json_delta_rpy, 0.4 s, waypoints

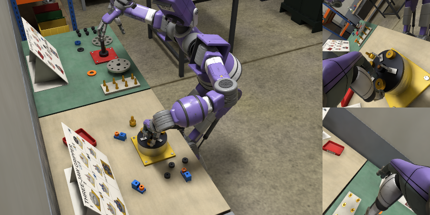R 422 -156 331, 0 0 -100, 100 0 0, 96, tips 15 -12 123, 21 106 124, 4 106 125, -13 107 122. L 471 400 99, 25 -4 -97, 18 98 0, 19, tips 15 -23 124, 15 -71 126, 6 -44 74, -10 -40 66. Base. Camera 888 1447 1211, -32 -70 -64, -90 43 -2

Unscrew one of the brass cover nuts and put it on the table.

{"right": {"position": {"x": 0.0, "y": -0.3, "z": -0.3}}, "left": {"position": {"x": -0.1, "y": 0.4, "z": -6.2}, "rotation": {"roll": -0.2, "pitch": 0.2, "yaw": -39.9}, "grip": 0.21, "thumb": {"thumb_x": 0.0, "thumb_y": 0.2, "thumb_z": 0.0}, "index": {"index_x": 0.3, "index_y": -0.6, "index_z": -0.4}, "middle": {"middle_x": 0.0, "middle_y": -0.1, "middle_z": 0.2}, "ring": {"ring_x": 0.0, "ring_y": 0.1, "ring_z": 0.0}}, "base": {"forward": -0.1, "left": 0.0, "turn_left": 0.0}}
